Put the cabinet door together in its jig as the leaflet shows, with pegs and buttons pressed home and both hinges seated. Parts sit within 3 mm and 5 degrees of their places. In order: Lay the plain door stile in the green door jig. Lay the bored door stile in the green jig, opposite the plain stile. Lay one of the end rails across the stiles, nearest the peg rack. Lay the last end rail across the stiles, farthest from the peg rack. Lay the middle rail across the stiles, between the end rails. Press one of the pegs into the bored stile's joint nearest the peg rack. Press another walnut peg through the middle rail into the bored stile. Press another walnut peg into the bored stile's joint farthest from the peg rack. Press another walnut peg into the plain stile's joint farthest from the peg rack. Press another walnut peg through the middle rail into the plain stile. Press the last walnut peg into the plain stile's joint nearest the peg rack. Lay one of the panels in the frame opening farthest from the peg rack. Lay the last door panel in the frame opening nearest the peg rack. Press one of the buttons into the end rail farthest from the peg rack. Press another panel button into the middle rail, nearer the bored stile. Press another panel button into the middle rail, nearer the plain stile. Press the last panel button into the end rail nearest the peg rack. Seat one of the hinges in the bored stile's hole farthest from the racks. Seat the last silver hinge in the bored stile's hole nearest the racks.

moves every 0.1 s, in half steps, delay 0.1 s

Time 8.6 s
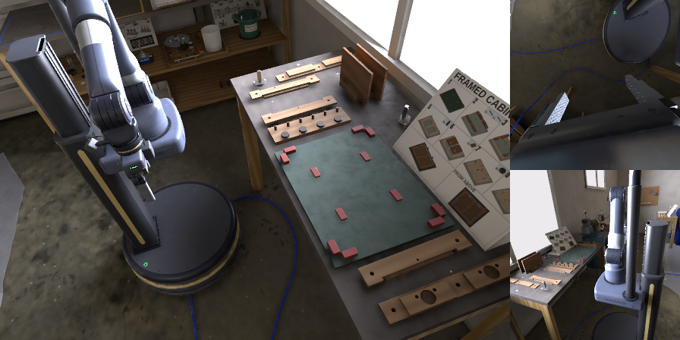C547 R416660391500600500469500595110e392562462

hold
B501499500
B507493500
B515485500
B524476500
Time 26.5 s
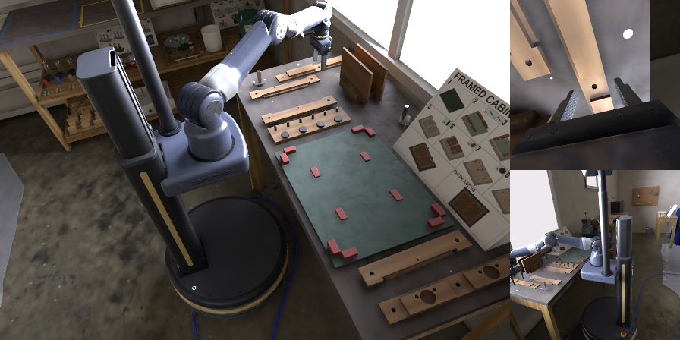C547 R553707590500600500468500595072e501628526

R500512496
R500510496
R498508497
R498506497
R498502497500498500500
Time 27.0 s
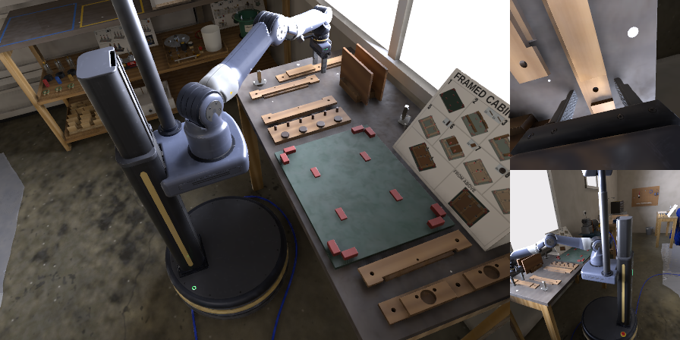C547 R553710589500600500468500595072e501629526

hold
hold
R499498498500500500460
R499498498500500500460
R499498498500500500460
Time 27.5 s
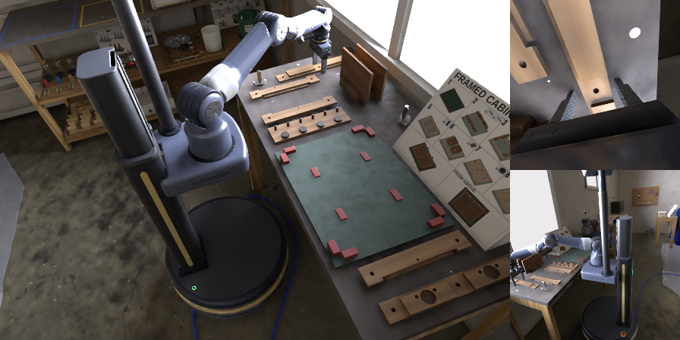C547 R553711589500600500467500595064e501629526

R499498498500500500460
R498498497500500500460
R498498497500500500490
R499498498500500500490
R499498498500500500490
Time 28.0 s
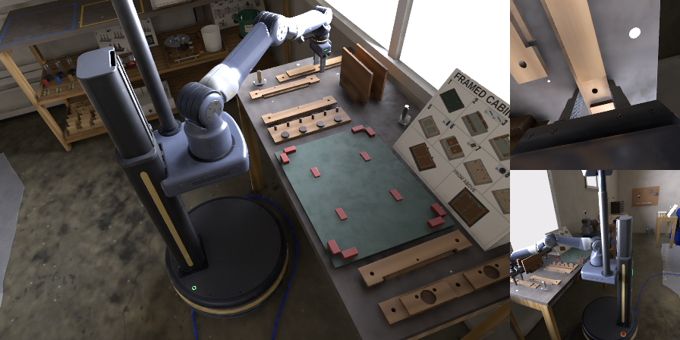C547 R553710589500600500467500595049e501629526

hold
hold
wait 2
R498480497
R498458497
R497432499
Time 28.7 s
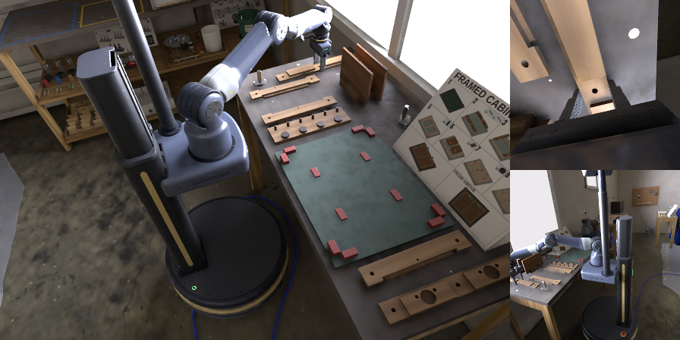C547 R553707589500600500467500595049e501627525

R496422500
R494414497
R492418491
R487428477501494502500
R479442463499488503500
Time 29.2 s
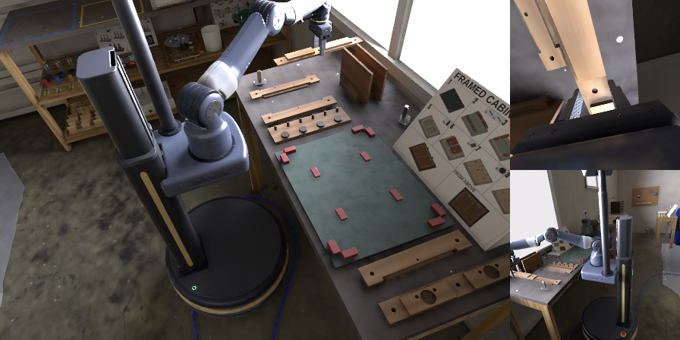C547 R551686587500600500466500594049e498615522

R470458450500480500500
R465474442500474500500
R463482434500472500500
R463486434498474501500
R461486430498472501500
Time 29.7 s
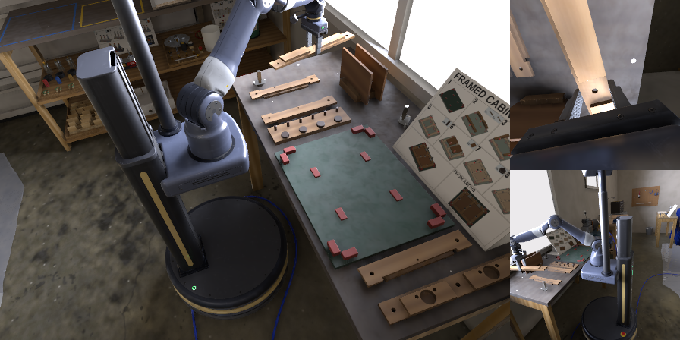C547 R541679570499600500443500582049e491592511

R462488432500472500500
R464488431500472500500
R464488433500474500500
R467490429500474500500
R470492425498474501500
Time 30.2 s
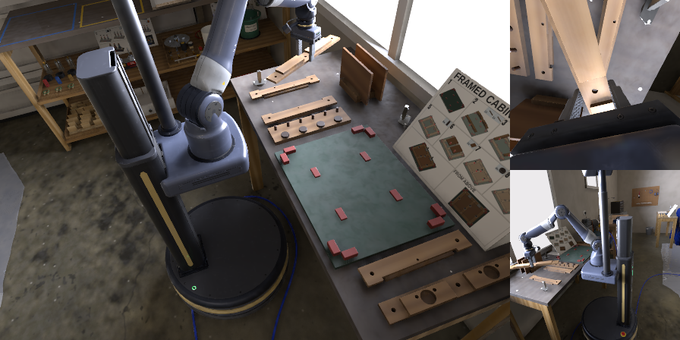C547 R532677552500600500424500564049e483578499

R476496421498476501500
R484502422500480500500
R489502419500480500500
R491502418500480500500
R491502418498480501500
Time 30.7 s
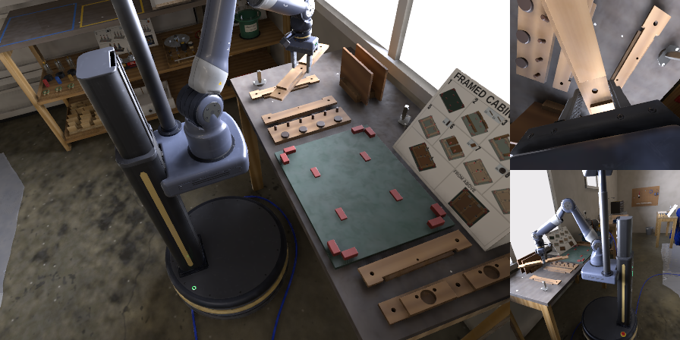C547 R528678532500600500413500549049e477570486

R492504420498482501500
R493504422500480500500
R491502418500480500500
R491502418500480500500
R492504420500480500500
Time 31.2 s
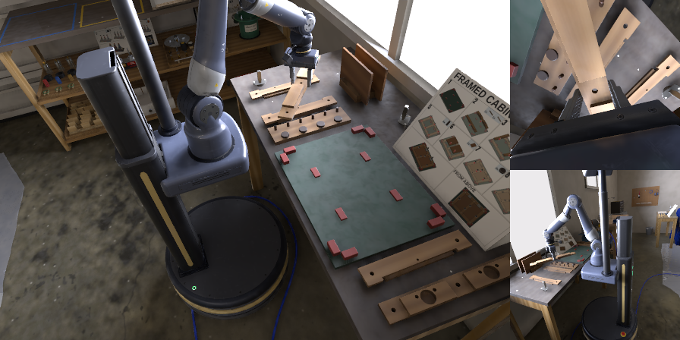C547 R525680509500600500404499530049e473565476

R492506420498480501500
R493506422498482501500
R493504422500482500500
R490502421500480500500
R492504420499480498500
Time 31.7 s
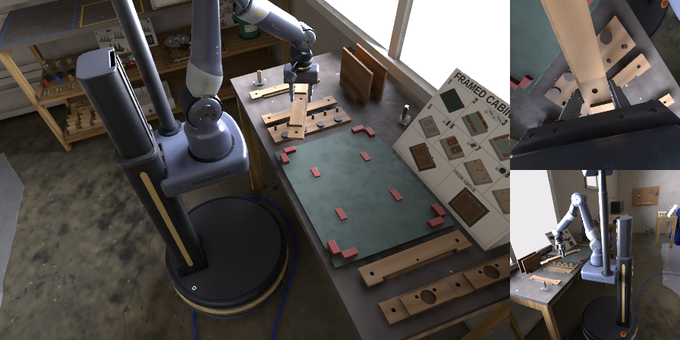C547 R523682487499600500401499511049e469562467

R495508422497482499500
R498510419498484501500
R501510417500486500500
R504508417500488500500
R506506421498488501500
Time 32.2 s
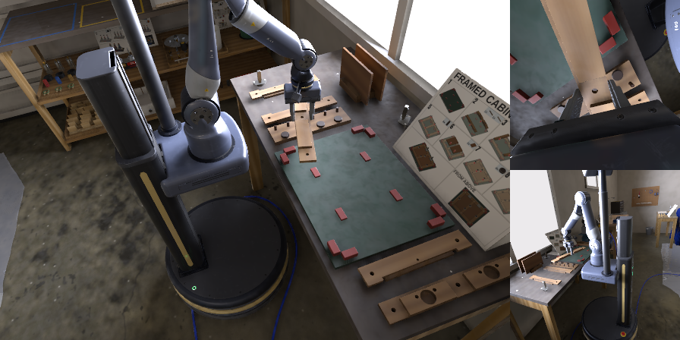C547 R523685465499600500400499497049e469562460

R508508420497488499500
R509508422499488498500
R510508423500488500500
R510508421498488501500
R508508420498488501500
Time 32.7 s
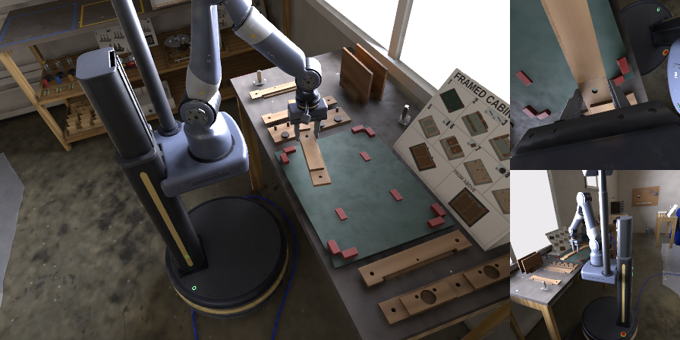C547 R525687444499600500401499485049e473563453

R505508419500488500500
R506508421499488498500
R506508421497488499500
R508508420498488501500
R509510422500488500500
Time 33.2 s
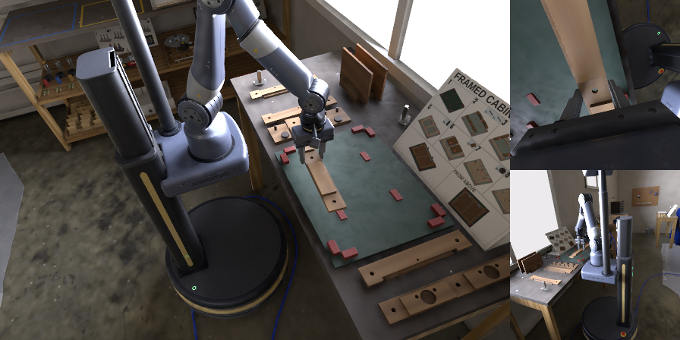C547 R527690425499600500403499474049e477565444

R512514424500490500500
R515520429498494501500
R513518445497496499500
R510514460499498498500
R505506481
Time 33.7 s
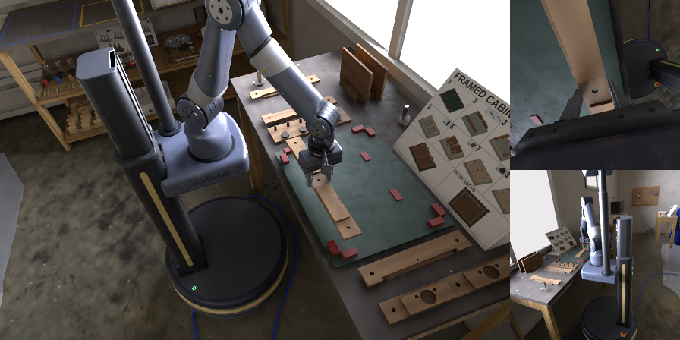C547 R530695407500600500405500468049e484570435

hold
hold
hold
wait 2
R499500503
R500500504
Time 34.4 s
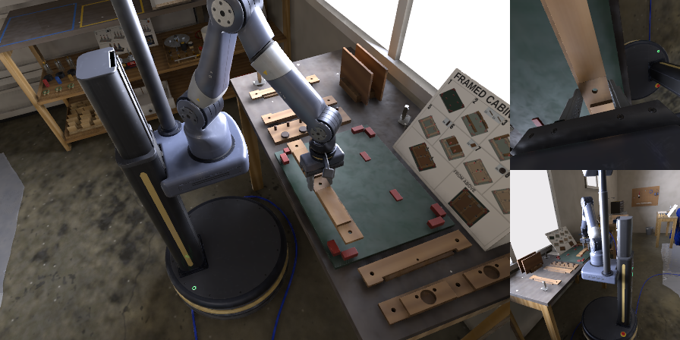C547 R530695408500600500405500468049e484571434

hold
R498498501
hold
hold
R499502498
R499508498498500501500
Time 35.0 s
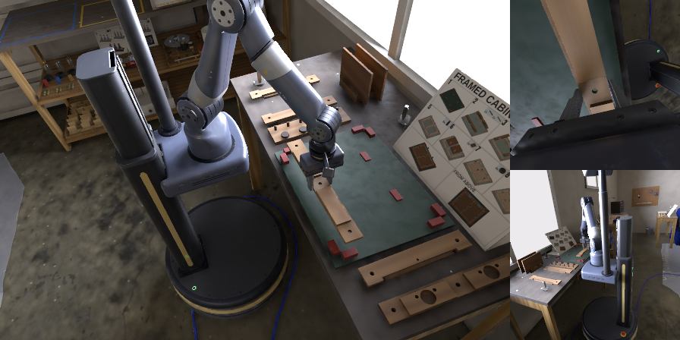C547 R530695408500600500405500468049e484571434

R497510499497500499500
R497510499497500499500
R496510497497502499500
R499510498
R499508498497500499500
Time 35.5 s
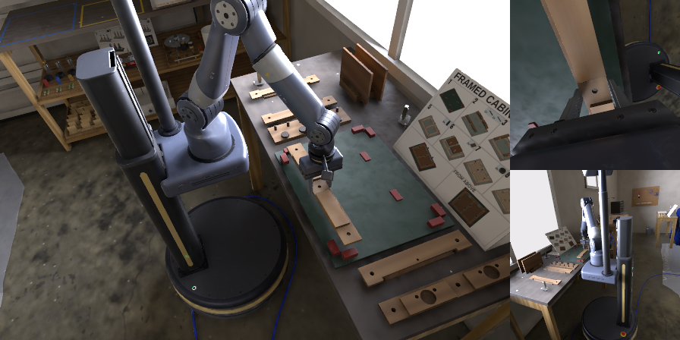C547 R530699407500600497405499469049e486572433

R499508498
R497508499
R497508499
R497508499
R497510499
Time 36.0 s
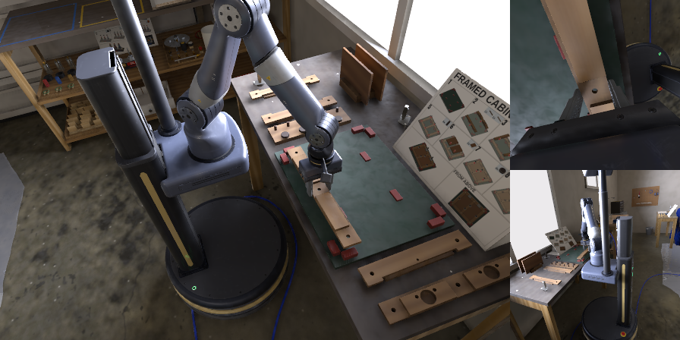C547 R529701407500600497405499469049e488573432

R497510499
hold
hold
hold
R501498502
hold
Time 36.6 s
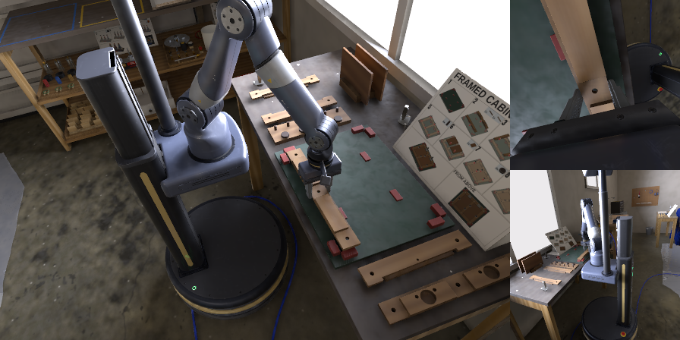C547 R529703407500600497405499469049e489574432

R499498503
R497498504
hold
R499498503
R499498503
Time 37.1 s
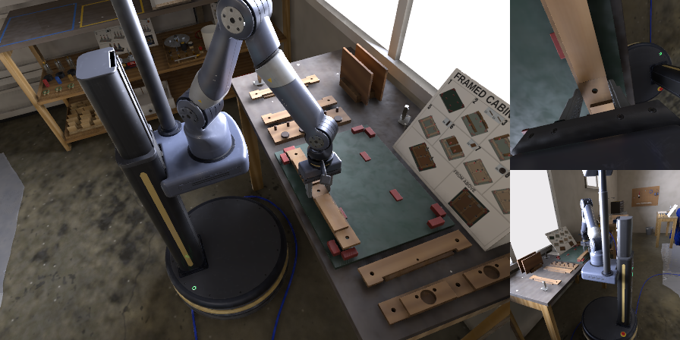C547 R529703407500600497405499469049e489574432

R497498504
hold
R497498502
hold
R499498503
